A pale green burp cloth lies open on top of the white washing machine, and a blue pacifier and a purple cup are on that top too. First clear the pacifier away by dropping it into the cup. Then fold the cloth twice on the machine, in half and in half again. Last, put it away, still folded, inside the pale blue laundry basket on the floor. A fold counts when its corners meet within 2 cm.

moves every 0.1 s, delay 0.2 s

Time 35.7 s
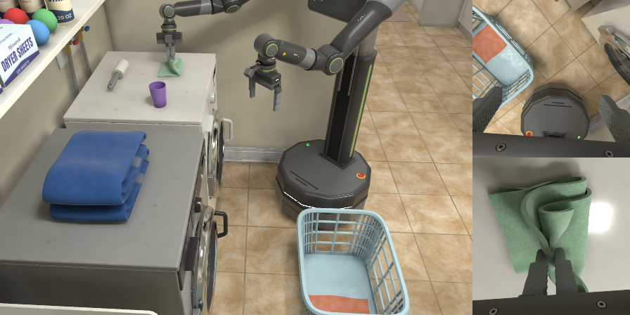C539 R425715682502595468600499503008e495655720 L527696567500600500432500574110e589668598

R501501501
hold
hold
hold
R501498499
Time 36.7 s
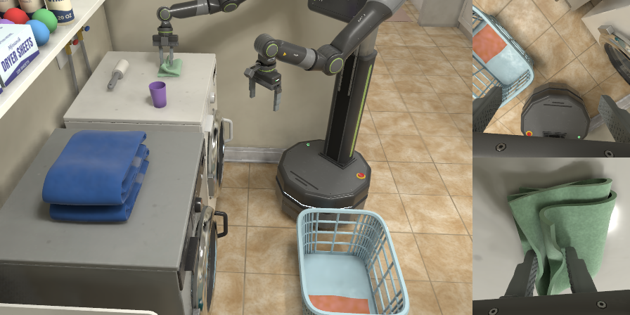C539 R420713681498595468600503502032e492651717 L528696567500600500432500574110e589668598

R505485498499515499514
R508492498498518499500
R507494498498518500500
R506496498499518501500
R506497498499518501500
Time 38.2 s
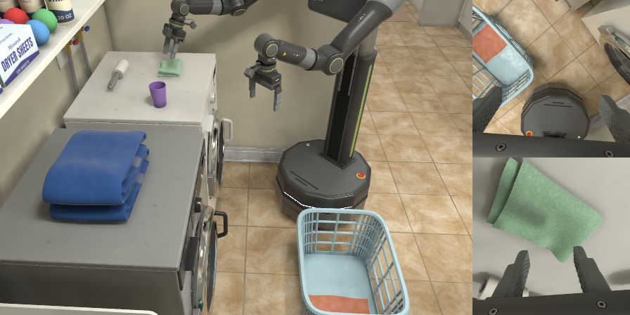C539 R425704679468592479560502420050e504664732 L528696567500600500432500574110e589668598

R506498500499518501500
R506498500499517501500
R506498499499517501500
R506498499499518501500
R506499499499517501500
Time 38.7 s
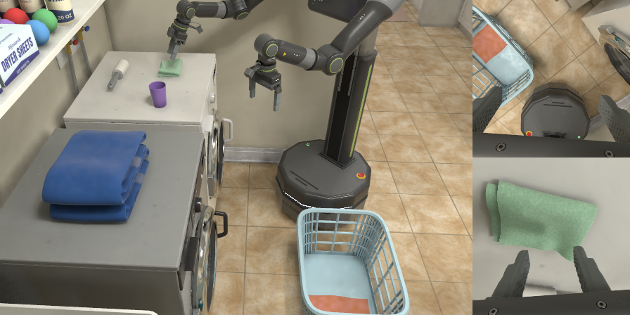C539 R428704679461591489530501405050e506668730 L528696567500600500432500574110e589668598

R506499500499516501500
R505498500499512501500
R504498500500508501500
hold
R502499500500501500500
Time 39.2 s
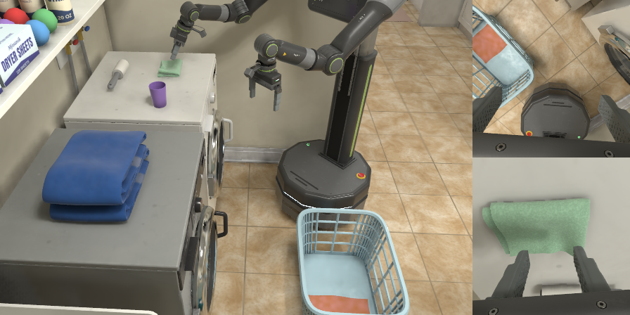C539 R430704679457590498504500400050e508670726 L528696567500600500432500574110e589668598

hold
hold
R499504497
R496511493500499500500
R492520487500498500500
R490525485
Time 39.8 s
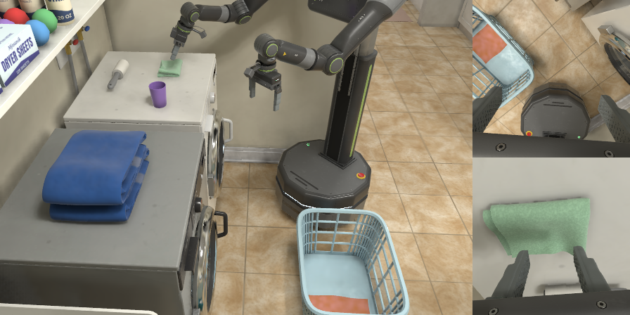C539 R429706678458591499503500400050e508671724 L528696567500600500432500574110e589668598

R493525488
R497521494500499501500
R500515499
R502511501
hold
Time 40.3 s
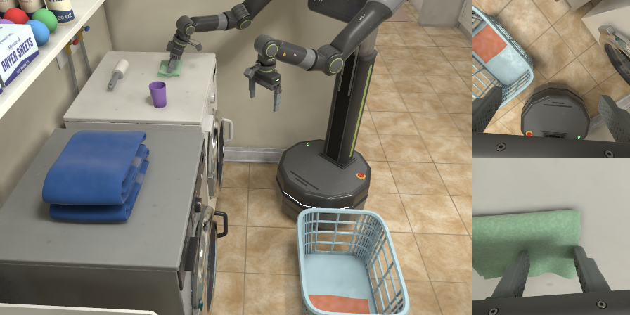C539 R425719672457590498506500400050e509673716 L527696567500600500432500574110e589668598

R502503500
hold
hold
R502502501500500499490
R502503502500500499490
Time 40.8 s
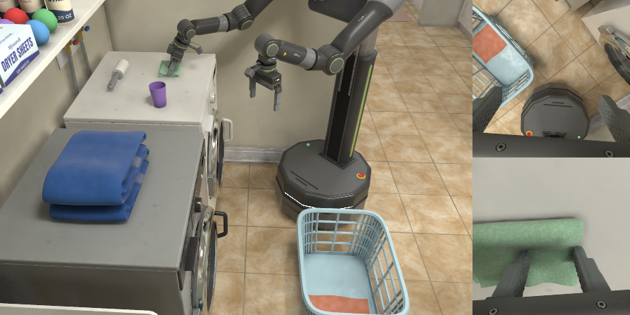C539 R425720672457590498506500400049e509673715 L528696567500600500432500574110e589668598

R502503503500500499490
R502502503500500500490
R502502502500500500490
R502503503500501499490
R502503503500501499490
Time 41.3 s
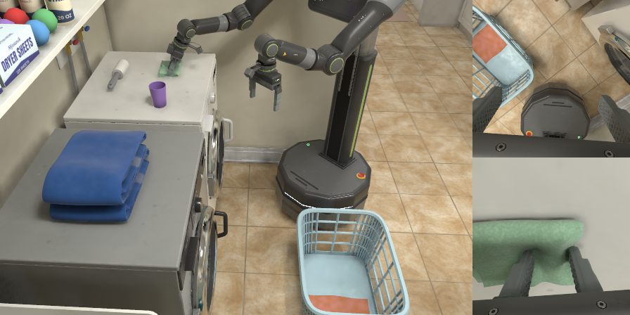C539 R425720673457590498506500400040e509673716 L528696567500600500432500574110e589668598

R502502503
R502502502499500500490
R502503503500500500490
R502503503500500499490
R502502503500500499490
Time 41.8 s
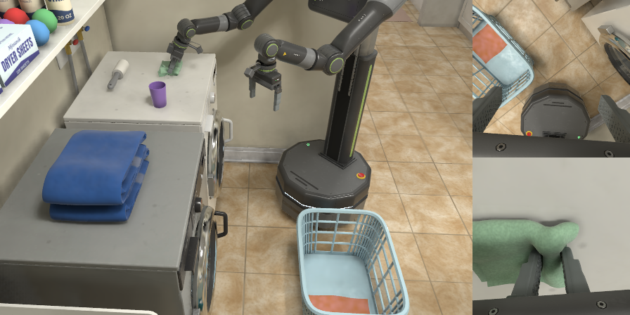C539 R425720674456590498505500400023e509673717 L528696567500600500433500574110e589668598

R502497504500500499491
R502491505500500499491
R502483507500500500493
R502475508500500500493
R502476507500500500493
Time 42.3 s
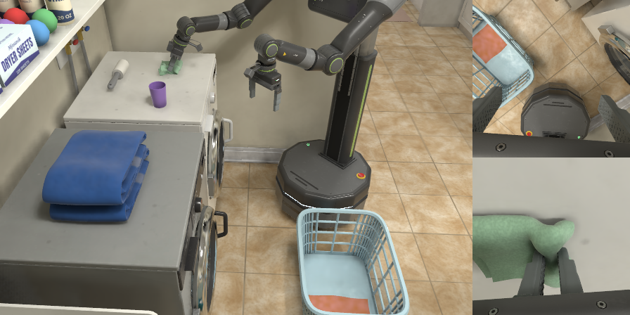C539 R425716676457590497506500400014e508672720 L527696567500600500432500574110e589668598

R501482505
R501491502
R501496500
hold
hold
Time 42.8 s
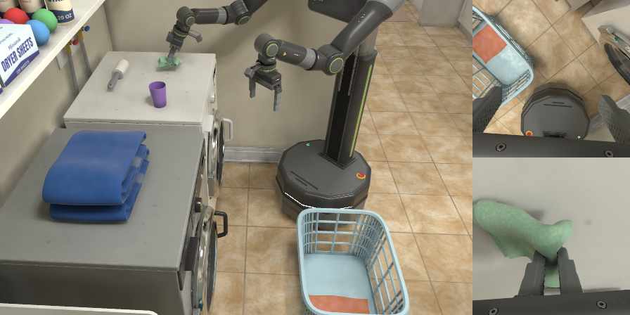C539 R425709678457590497505500400014e507670723 L528696567500600500432500574110e589668598

hold
R504492497500501499500
R506484492499503499500
R511473485497505498500
R516466477495507496500
R521469468493510494500 L500498500500502502500
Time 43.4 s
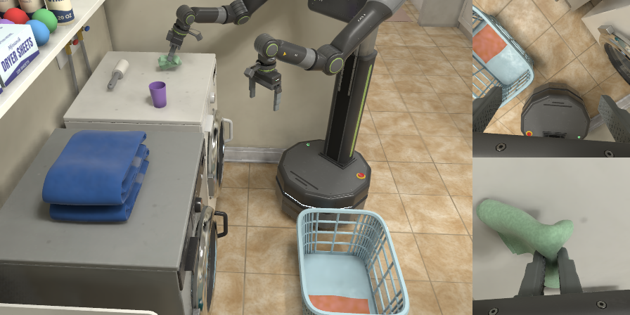C539 R426705676458591498502498400014e506669721 L528696567500600500432500574110e589668598

R525479461491512493500 L499497500500504504495
R527488458491513493500 L497495499499508507500
R528492457491514493500 L494493499499511509490
R528494457491514493500 L493492499499512511500
R528495458491513493500 L493491499499513512496
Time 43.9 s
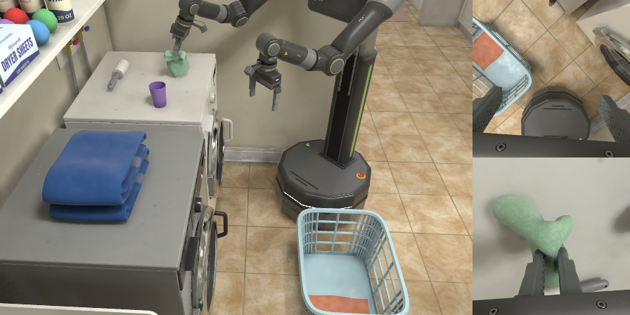C539 R438693656468594492481485403013e505669707 L526695567493600499440496580100e590670598

R528495458491513493500 L493491499499513511500
R528494458490514493500 L492491499499513511496
R528495458490514493500 L492491499499513511500
R528495457491514493500 L493491500499513511496
R528495457491514493500 L493491500499513512500
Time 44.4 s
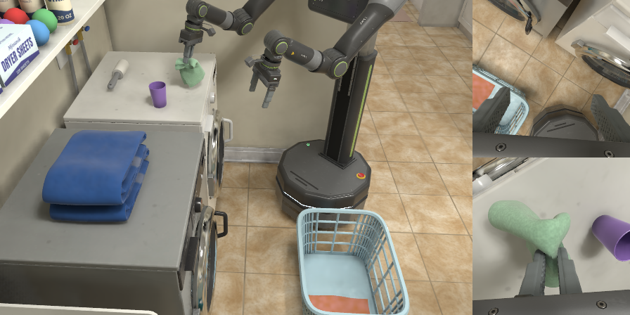C539 R453691633478596482454473415013e510671690 L521690566472596502463487592092e593672596

R528494457490513493500 L493491500499512512496
R528494458490513493500 L493490500499513511500
R527495458491514493500 L493490500499513511496
R527495458491514493500 L493490500499513512500
R528495458490514493500 L493491501499513512495
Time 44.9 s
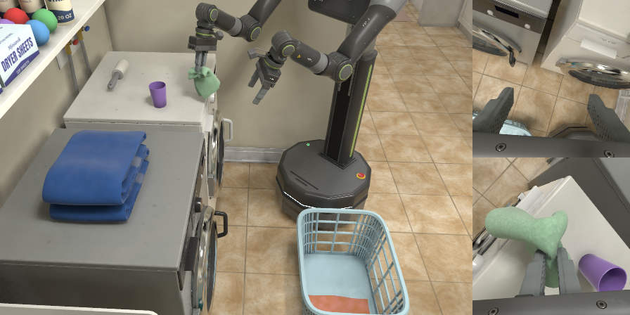C539 R468688609484594470431468435012e519671674 L516686566454588509490485598080e597673593

R528494458490514494500 L493490501499513511500
R528494458490513493500 L494490501499513511496
R527495460491513493500 L494490501499512511500
R525495462491513494500 L494491501499511510500
R519496472493510495500 L496492501499509508500
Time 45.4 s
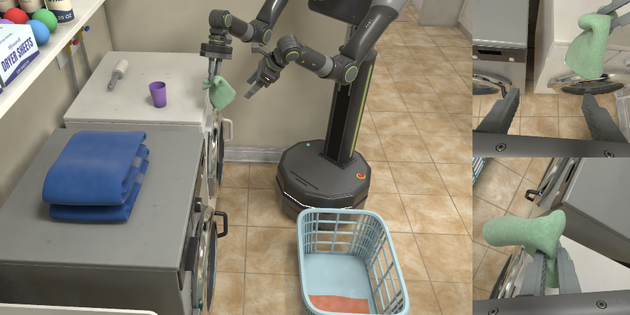C539 R483686586488590458413470461012e529669661 L512681566439577521518487598071e601673588

R512497483496506497500 L498495502500506505500
R506498493 L499497502
R502498499499501499500 L500498502500500501500
hold
hold
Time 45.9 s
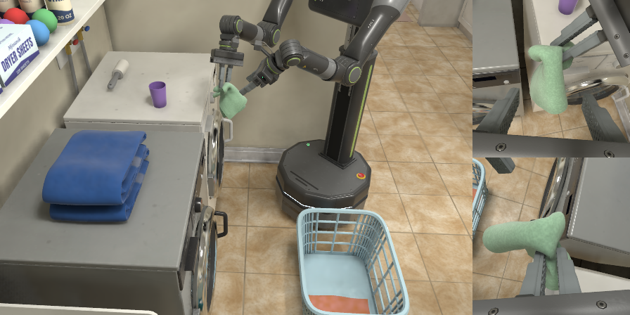C539 R491685574487587452407473475012e534668656 L510678565435571528530491595071e601672585

hold
hold
R500500502
L501499502
hold
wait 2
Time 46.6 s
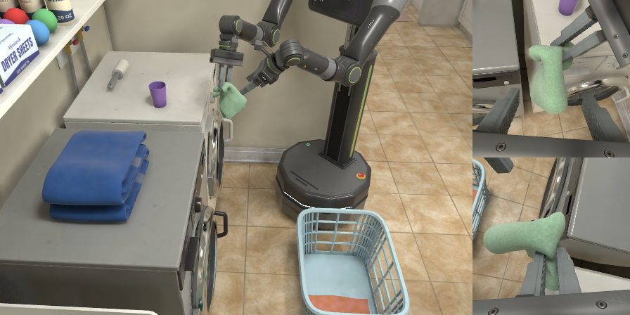C539 R490685574488587452407473475012e534668657 L510678566434570527530491595071e602673586

L501499501
L499501502
L496505505
L491510508
L487515510
L485517510
L485516509
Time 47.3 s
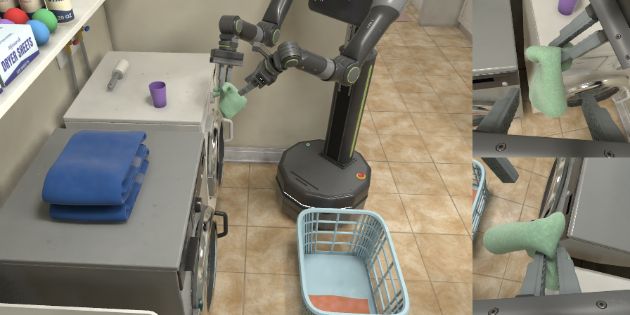C539 R490685574488587452407473475012e534668657 L507682568434570528530491595071e600673589

L487514507499500500474
L490511506
L494507504500500500460
L497503502500500500460
L499500502500500500460
